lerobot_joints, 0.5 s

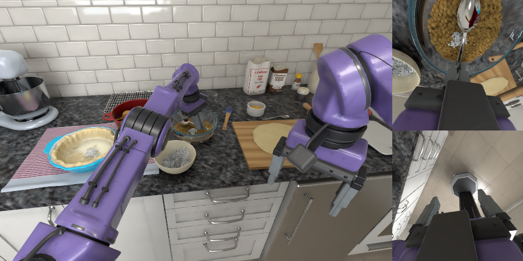R joints 143 5 66 82 113 103 -149, 421 49 258, 0 0 -100, 0 -100 0, 94. L joints 108 19 -23 24 59 -95 79, 672 465 89, 17 -17 -97, 96 -17 20, 10. Torso joints 736. Camera 120 54 558, 64 50 -59, 61 -79 0
{"right_j1.pos": 143.4, "right_j2.pos": 4.5, "right_j3.pos": 65.6, "right_j4.pos": 82.0, "right_j5.pos": 112.8, "right_j6.pos": 103.4, "right_j7.pos": -149.4, "right_grip.pos": 100, "left_j1.pos": 108.3, "left_j2.pos": 19.4, "left_j3.pos": -23.2, "left_j4.pos": 24.4, "left_j5.pos": 58.6, "left_j6.pos": -95.3, "left_j7.pos": 78.5, "left_grip.pos": 11, "t1.pos": 735.9}

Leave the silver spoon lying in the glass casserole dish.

{"right_j1.pos": 143.4, "right_j2.pos": 4.5, "right_j3.pos": 65.6, "right_j4.pos": 81.9, "right_j5.pos": 112.8, "right_j6.pos": 103.4, "right_j7.pos": -149.5, "right_grip.pos": 100, "left_j1.pos": 107.7, "left_j2.pos": 19.4, "left_j3.pos": -23.3, "left_j4.pos": 23.9, "left_j5.pos": 58.4, "left_j6.pos": -95.4, "left_j7.pos": 78.9, "left_grip.pos": 6, "t1.pos": 735.9}
